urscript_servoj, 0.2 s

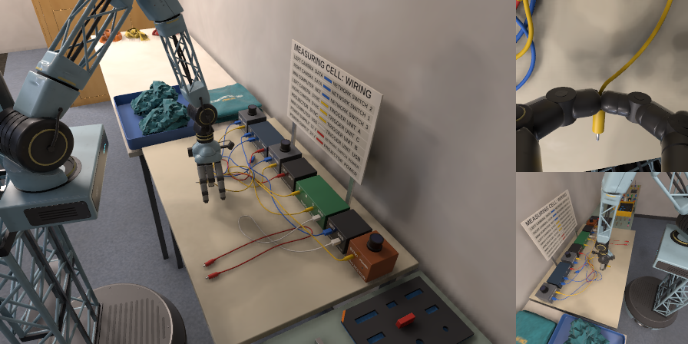R joints -42 44 -14 128 15 13 104, 487 210 42, 0 -12 -99, 4 -99 12, 0, tips 0 -12 158, 30 94 176, 0 8 161, -30 95 176. Torso joints 607. Base. Camera 413 -843 909, 19 76 -62, 97 -23 1
servoj([-0.7333, 0.7651, -0.2427, 2.2260, 0.2662, 0.2351, 1.8226])
rq_move(255)
set_thumb([0.000, -0.012, 0.158])
set_index([0.030, 0.094, 0.176])
set_middle([0.000, 0.008, 0.161])
set_ring([-0.030, 0.095, 0.176])
set_torso([0.607])
set_base([0.000, 0.000, 0.0000])

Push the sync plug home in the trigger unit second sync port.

servoj([-0.7443, 0.8079, -0.2295, 2.2034, 0.3016, 0.2236, 1.8553])
set_thumb([0.000, -0.004, 0.153])
set_index([0.030, 0.095, 0.176])
set_middle([0.000, -0.006, 0.153])
set_base([0.000, 0.000, 0.0003])
